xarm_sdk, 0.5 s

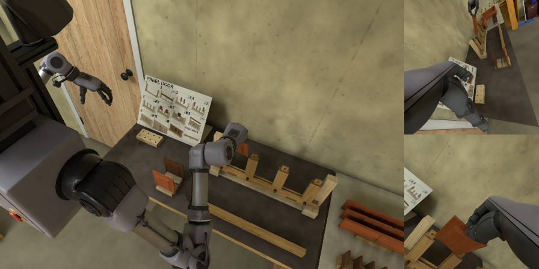R 519 -366 386, 48 -5 -88, 88 5 48, 0, tips 15 39 124, 21 54 125, 5 52 125, -12 43 56, -28 40 51. L 440 260 373, 0 1 -100, -50 87 1, 96, tips 15 12 123, 26 -105 124, 5 -106 125, -16 -106 122, -40 -102 103. Base. Camera -134 -537 1141, 60 29 -74, 45 -89 2
right.set_servo_cartesian([519.2, -366.0, 385.5, 151.5, 3.8, 90.9])
right.set_gripper_position(0)
right.move_thumb(15.0, 38.8, 123.9)
right.move_index(21.1, 54.3, 125.1)
right.move_middle(5.0, 52.1, 125.4)
right.move_ring(-11.8, 43.1, 56.0)
right.move_little(-27.7, 40.1, 50.9)
left.set_servo_cartesian([439.8, 259.5, 373.3, 179.6, 0.0, -150.0])
left.set_gripper_position(850)
left.move_thumb(15.0, 12.0, 123.1)
left.move_index(25.9, -105.4, 124.4)
left.move_middle(5.0, -106.2, 125.3)
left.move_ring(-16.1, -106.3, 121.7)
left.move_little(-39.7, -102.0, 103.2)
base.move(0.0, 0.0, 0.0)

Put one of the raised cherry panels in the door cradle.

right.set_servo_cartesian([534.8, -373.8, 374.1, 150.0, 4.2, 90.7])
right.move_thumb(20.0, 72.9, 105.9)
right.move_index(20.0, 36.7, 116.2)
right.move_middle(5.0, 31.2, 111.6)
right.move_ring(-11.7, 43.2, 56.0)
right.move_little(-27.5, 40.2, 50.8)
left.set_servo_cartesian([439.9, 260.0, 373.5, 179.6, 0.0, -150.0])
base.move(0.0, 0.1, 0.0)
